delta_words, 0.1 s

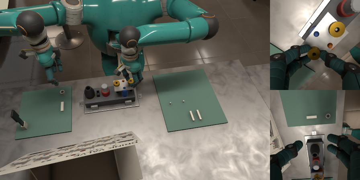R -292 615 493, 1 100 0, -14 0 99, 48, tips 0 -33 146, 12 32 146, -12 32 147. L -14 698 535, 0 100 0, -72 0 69, 15, tips 0 17 145, 12 -17 146, -12 -15 146. Base. Camera 821, 1 82 57, 100 -1 0

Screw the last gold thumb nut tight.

R right 0 open 1t500500500i500499500m500500500 L up 2 near 1 cw 2 close 15t500478490i500515494m500514494 B500500500
